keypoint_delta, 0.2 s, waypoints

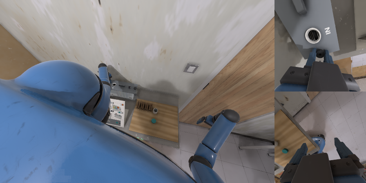R 516 720 181, 0 100 0, 79 0 -62, 94. L -315 783 662, 1 100 0, -67 0 -74, 29. Base. Head 38 55. Camera 936, 0 82 57, 100 0 0

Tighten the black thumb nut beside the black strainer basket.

R500500500 L500500500488500490512500511 B500500500
